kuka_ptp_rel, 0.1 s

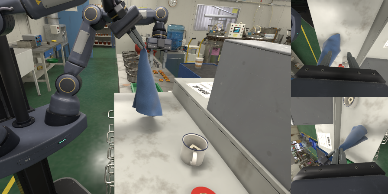R joints -67 49 -17 39 1 70 89, 416 303 365, 37 53 -76, -44 -63 -64, 2. L joints 48 9 21 67 -1 93 -76, 406 454 257, 20 -28 -94, 72 69 -5, 50. Torso joints 576. Camera 790 -213 456, -50 75 -43, 82 57 6

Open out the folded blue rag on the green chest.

R: GRIP(0.8)
L: PTP_REL {A1 3.54, A2 -0.58, A3 -1.35, A4 3.64, A5 5.58, A6 -1.64, A7 -6.78}
